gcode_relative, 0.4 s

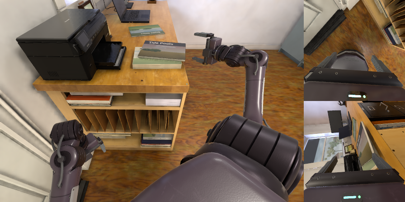R 449 -699 907, 97 -16 -17, -17 3 -98, 110. L 442 -29 653, 0 0 -100, 0 -100 0, 110. Head -44 46. Camera 111 -59 1225, 50 -48 -72, -69 -72 0

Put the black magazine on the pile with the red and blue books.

T1 G91 G1 X-36.2 Y-4.4 Z-44.4 A-1.0 B-5.8 C2.8 S61.7
T2 G91 G1 X0.1 Y0.0 Z0.0
